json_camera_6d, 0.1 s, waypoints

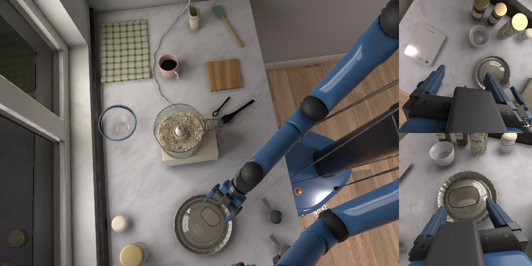R 63 286 1106, -50 68 53, -71 -68 20, 94. L 111 454 877, -36 46 81, -50 -83 24, 94. Camera 1264, 0 -28 -96
{"right": {"position": [0.063, 0.286, 1.106], "rotation": [-0.497, 0.273, -0.824, -0.706, -0.680, 0.201], "gripper": 0.094}, "left": {"position": [0.111, 0.454, 0.877], "rotation": [-0.787, 0.318, -0.529, -0.500, -0.831, 0.244], "gripper": 0.094}}

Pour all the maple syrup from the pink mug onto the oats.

{"right": {"position": [0.085, 0.243, 1.103], "rotation": [-0.490, 0.276, -0.827, -0.715, -0.669, 0.201], "gripper": 0.094}, "left": {"position": [0.112, 0.455, 0.878], "rotation": [-0.790, 0.314, -0.527, -0.495, -0.834, 0.244], "gripper": 0.094}}
